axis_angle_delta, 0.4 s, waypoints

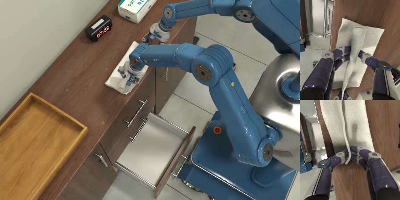R 673 -43 840, 33 35 -88, 94 -12 31, 0, tips 0 -9 145, 12 7 147, -12 6 146. L 662 132 831, 30 2 -95, 93 19 30, 12, tips 0 26 145, 12 -3 146, -12 -3 146. Camera 213 629 1955, 25 -36 -90, -85 -53 -2

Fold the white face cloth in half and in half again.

right position: -1.0 -0.1 0.4; gripper: 3.7; thumb: 0.0 -1.9 0.1; index: 0.0 1.9 0.0; middle: 0.0 2.1 0.0
left position: -0.1 0.0 0.4; gripper: 4.2; thumb: 0.0 0.4 0.1; index: 0.0 -2.5 0.0; middle: 0.0 -2.6 0.1
